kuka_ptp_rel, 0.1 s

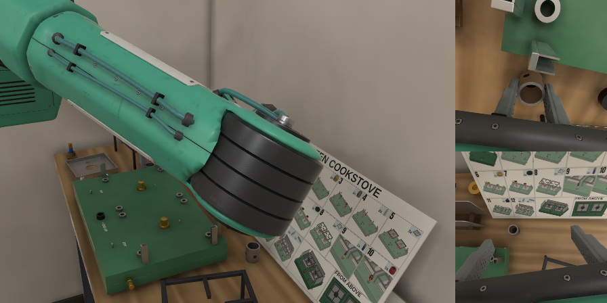R joints 58 65 -89 133 -152 67 -107, 480 -253 276, 54 7 -84, 13 -99 0, 110. L joints 28 56 -66 94 53 -63 -50, 452 374 35, 0 0 -100, -100 0 0, 35. Torso joints 888. Base. Camera 32 -901 717, 45 79 -42, 87 -48 3

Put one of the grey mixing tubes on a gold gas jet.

L: PTP_REL {A1 0.09, A2 0.43, A3 0.12, A4 0.74, A5 0.14, A6 -0.35, A7 0.21}
L: GRIP(25.1)
